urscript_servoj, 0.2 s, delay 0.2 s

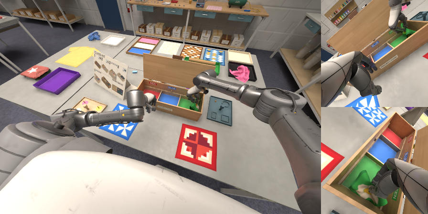R joints 71 23 -83 66 88 -61 -36, 687 -42 96, 0 -40 -92, -2 92 -40, 0, tips 16 35 134, 20 50 134, 6 51 134, -12 51 132. L joints 16 50 -48 137 10 -87 67, 482 220 167, 0 0 -100, -100 0 0, 49, tips 13 -18 134, 25 -83 136, 6 -84 135, -11 -84 132. Torso joints 855. Base. Head 20 54. Camera 125 26 743, 54 20 -82, 34 -94 0
servoj([1.2442, 0.3928, -1.4465, 1.1491, 1.5397, -1.0659, -0.6300]) # right
rq_move(255) # right
set_thumb([0.016, 0.035, 0.134]) # right
set_index([0.020, 0.050, 0.134]) # right
set_middle([0.006, 0.051, 0.134]) # right
set_ring([-0.012, 0.051, 0.132]) # right
servoj([0.2740, 0.8690, -0.8423, 2.3971, 0.1764, -1.5178, 1.1709]) # left
rq_move(135) # left
set_thumb([0.013, -0.018, 0.134]) # left
set_index([0.025, -0.083, 0.136]) # left
set_middle([0.006, -0.084, 0.135]) # left
set_ring([-0.011, -0.084, 0.132]) # left
set_torso([0.855])
set_base([0.000, 0.000, 0.0000])
set_head([0.3507, 0.9508])

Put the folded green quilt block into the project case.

servoj([1.2400, 0.3758, -1.4461, 1.1347, 1.5311, -1.0548, -0.6280]) # right
set_thumb([0.018, 0.059, 0.126]) # right
set_index([0.021, 0.039, 0.129]) # right
set_middle([0.006, 0.046, 0.131]) # right
set_ring([-0.012, 0.052, 0.131]) # right
rq_move(134) # left
set_middle([0.006, -0.083, 0.135]) # left
set_base([0.000, 0.000, 0.0001])
